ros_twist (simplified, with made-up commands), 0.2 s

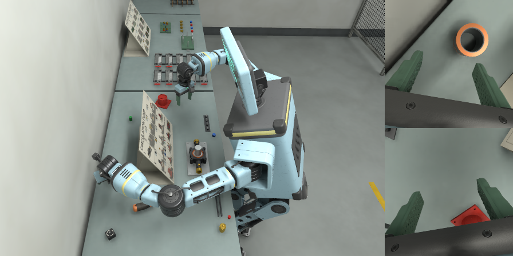R 497 -266 122, 0 0 -100, 51 86 0, 76. L 670 350 79, 33 -27 -90, -63 -78 0, 70. Base. Camera 88 1047 1260, 18 -69 -70, -95 -30 4

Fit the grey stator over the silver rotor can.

right_twist: {linear: {x: 0.000, y: 0.000, z: 0.000}, angular: {x: 0.00, y: 0.00, z: 0.00}}
right_gripper: {position: 0.076}
left_twist: {linear: {x: 0.058, y: -0.148, z: -0.022}, angular: {x: 0.00, y: 0.00, z: 0.00}}
left_gripper: {position: 0.070}
cmd_vel: {linear: {x: 0.000, y: 0.000}, angular: {z: 0.00}}
